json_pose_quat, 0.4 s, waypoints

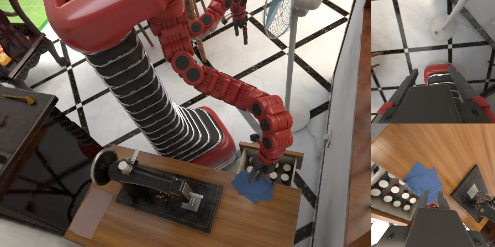R 118 -672 812, -40 0 -91, -91 9 40, 24. L 500 62 774, 0 0 -100, 0 -100 0, 80. Camera -41 -1014 1811, 3 58 -81, 88 -40 -26
{"right": {"position": [0.118, -0.672, 0.812], "rotation": [0.151, 0.659, -0.723, -0.141], "gripper": 0.024}, "left": {"position": [0.500, 0.062, 0.774], "rotation": [0.001, -1.000, 0.000, 0.001], "gripper": 0.080}}

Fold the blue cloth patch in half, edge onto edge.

{"right": {"position": [0.085, -0.702, 0.805], "rotation": [0.035, 0.483, -0.873, -0.058]}, "left": {"position": [0.500, 0.061, 0.773], "rotation": [0.000, -1.000, 0.000, 0.000]}}
